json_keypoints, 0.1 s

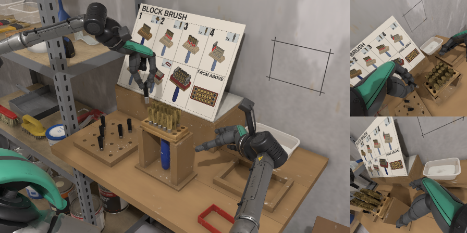R 615 -166 147, -19 86 -47, 98 13 -17, 96, tips 15 -12 123, 21 106 124, 4 106 125, -12 107 122, -28 104 102. L 600 46 255, -2 -11 -99, -97 23 0, 4, tips 15 -36 124, 24 -53 126, 6 -58 125, -10 -42 56, -22 -42 51. Base. Camera -27 -575 692, 66 54 -53, 63 -78 -1
{"right": {"points": [638.2, -269.3, 202.9, 558.4, -173.2, 156.6, 671.7, -158.7, 136.6], "thumb": [15.0, -12.0, 123.1], "index": [21.1, 105.7, 124.2], "middle": [4.0, 106.2, 125.3], "ring": [-12.5, 106.7, 121.6], "little": [-28.1, 104.4, 102.2]}, "left": {"points": [602.5, 59.3, 374.7, 588.0, 48.8, 255.4, 611.5, 43.3, 255.5], "thumb": [14.6, -36.2, 124.3], "index": [24.4, -53.2, 125.7], "middle": [5.7, -57.5, 124.9], "ring": [-10.3, -41.9, 56.4], "little": [-21.8, -41.6, 51.3]}, "base": [0.0, 0.0, 0.000]}

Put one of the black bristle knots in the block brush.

{"right": {"points": [637.9, -268.9, 202.7, 558.0, -172.8, 156.3, 671.4, -158.3, 136.4], "thumb": [14.9, -11.9, 123.1], "index": [21.1, 105.6, 124.3], "middle": [3.9, 106.2, 125.3], "ring": [-12.6, 106.7, 121.6], "little": [-28.2, 104.3, 102.2]}, "left": {"points": [600.1, 41.5, 358.4, 587.7, 28.6, 239.3, 607.1, 23.7, 239.5], "thumb": [16.6, -47.2, 121.1], "index": [22.0, -47.3, 122.7], "middle": [5.5, -52.4, 122.5], "ring": [-10.0, -41.8, 56.4], "little": [-21.2, -41.1, 51.6]}, "base": [-0.1, 0.0, 0.000]}
